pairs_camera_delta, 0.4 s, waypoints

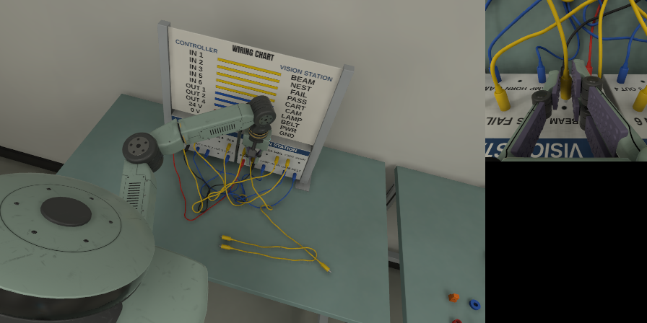R 37 -11 1225, -8 56 82, -96 -26 8, 12. Base. Camera 1041, 12 -65 -75

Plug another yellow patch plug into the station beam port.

position x=+4 y=-10 z=+7 rotation rx=-0.2 ry=+0.0 rz=-0.1 grip=-12 | base forward=+0 left=+0 turn_left=+0.0
